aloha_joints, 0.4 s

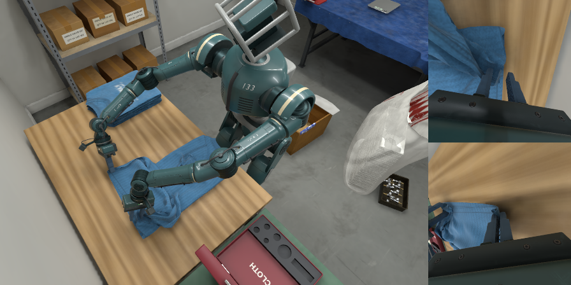R joints 65 36 -73 49 -73 59 0, 631 -240 832, 24 54 -81, 6 -84 -54, 4. L joints 77 -4 -98 35 -108 61 -60, 660 24 836, 36 3 -93, 90 -28 34, 28. Torso joints 402. Base. Camera 696 541 1871, -39 -46 -80, -76 65 0
[1.349, -0.067, -1.717, 0.610, -1.888, 1.064, -1.046, 0.26, 1.127, 0.622, -1.278, 0.853, -1.269, 1.030, -0.003, 0.04, 0.402, 0.000, 0.000, 0.000]

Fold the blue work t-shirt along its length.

[1.387, -0.041, -1.698, 0.665, -1.864, 1.118, -1.024, 0.26, 1.127, 0.621, -1.277, 0.853, -1.269, 1.030, -0.004, 0.05, 0.402, 0.000, 0.000, 0.000]
